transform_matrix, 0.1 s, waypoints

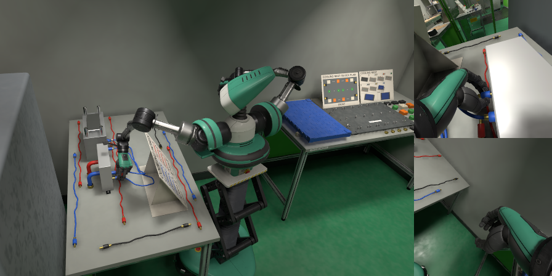R 414 -202 1204, 0 0 -100, 100 0 0, 28, tips 15 25 124, 21 68 125, 4 68 126, -12 69 122, -28 71 109. L 327 555 912, -2 35 -94, 100 -1 -2, 13, tips 14 -32 124, 24 -59 125, 6 -63 126, -10 -43 56, -22 -42 51. Base. Camera -980 947 2093, 66 -50 -56, -56 -83 8
right matrix: -0.001 1.000 -0.002 0.414 1.000 0.001 0.000 -0.202 0.000 -0.002 -1.000 1.204; gripper: 0.028; thumb: 0.015 0.025 0.124; index: 0.021 0.068 0.125; middle: 0.004 0.068 0.126; ring: -0.012 0.069 0.122; little: -0.028 0.071 0.109
left matrix: 0.014 1.000 -0.019 0.327 0.938 -0.006 0.347 0.555 0.346 -0.023 -0.938 0.912; gripper: 0.013; thumb: 0.014 -0.032 0.124; index: 0.024 -0.059 0.125; middle: 0.006 -0.063 0.126; ring: -0.010 -0.043 0.056; little: -0.022 -0.042 0.051
base: 0.000 0.000 0.000

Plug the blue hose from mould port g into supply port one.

right matrix: 0.000 1.000 -0.001 0.415 1.000 0.000 0.000 -0.201 0.000 -0.001 -1.000 1.204; thumb: 0.015 0.025 0.125
left matrix: 0.023 1.000 -0.014 0.324 0.937 -0.017 0.349 0.543 0.348 -0.021 -0.937 0.911; gripper: 0.001; thumb: 0.018 -0.051 0.118; index: 0.022 -0.050 0.122; middle: 0.006 -0.052 0.121; ring: -0.010 -0.043 0.055
